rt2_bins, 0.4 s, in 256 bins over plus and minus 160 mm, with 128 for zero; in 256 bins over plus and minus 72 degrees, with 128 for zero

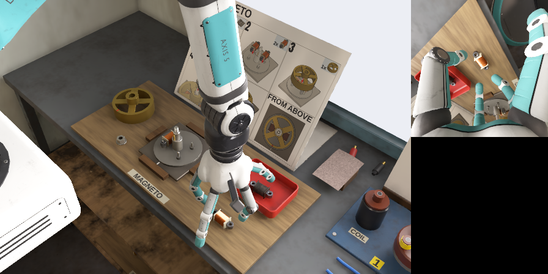R 450 -101 77, 0 0 -100, -1 100 0, 63, tips 0 -49 147, 106 -34 134, 20 28 147, -20 28 147, -106 -34 133. Camera 40 -462 817, 49 50 -71, 70 -71 -1

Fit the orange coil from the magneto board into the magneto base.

0 123 128 117 128 128 128 153 128 128 128 128 128 128 128 128 128 128 128 128 128 128 128
